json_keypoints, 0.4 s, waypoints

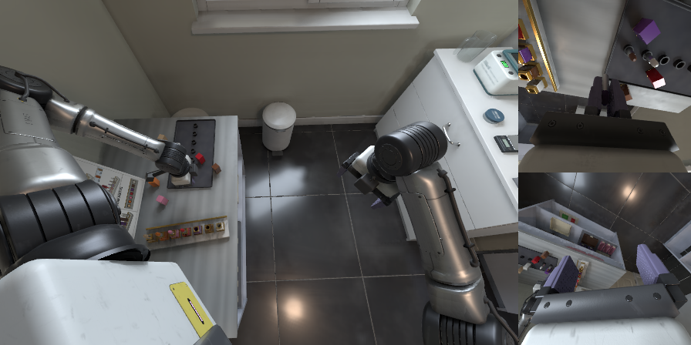R 493 18 382, 0 0 -100, 0 -100 0, 94. L 189 431 126, 0 0 -100, 57 82 0, 12. Base. Camera 198 45 856, 26 30 -92, 76 -65 0
{"right": {"points": [492.9, 18.5, 502.2, 492.9, 75.4, 382.2, 492.9, -38.6, 382.3]}, "left": {"points": [189.9, 430.3, 245.9, 198.6, 443.8, 125.9, 180.4, 417.3, 125.9]}, "base": [0.0, 0.0, 0.000]}

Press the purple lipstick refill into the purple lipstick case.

{"right": {"points": [492.5, 18.5, 502.4, 492.6, 75.4, 382.4, 492.5, -38.6, 382.4]}, "left": {"points": [110.4, 300.4, 245.5, 118.1, 312.6, 125.5, 102.8, 287.8, 125.5]}, "base": [0.1, -0.1, 0.000]}
